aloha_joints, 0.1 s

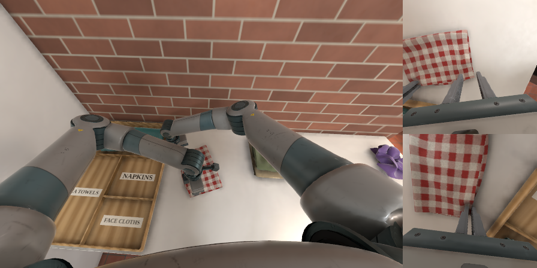R joints 71 -2 -111 67 76 -69 -115, 592 66 816, 2 -9 -100, -19 98 -9, 9. L joints 70 13 -110 120 60 -80 34, 369 -5 881, 0 0 -100, -98 -19 0, 41. Torso joints 858. Base. Head -7 51. Camera 131 -7 1578, 63 -7 -77, -11 -99 0
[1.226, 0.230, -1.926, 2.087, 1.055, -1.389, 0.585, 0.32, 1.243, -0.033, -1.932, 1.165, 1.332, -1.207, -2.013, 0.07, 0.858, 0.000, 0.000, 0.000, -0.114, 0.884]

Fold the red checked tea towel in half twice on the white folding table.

[1.227, 0.230, -1.925, 2.088, 1.055, -1.390, 0.586, 0.32, 1.253, -0.023, -1.924, 1.185, 1.344, -1.221, -2.013, 0.05, 0.857, 0.000, 0.000, 0.000, -0.114, 0.884]
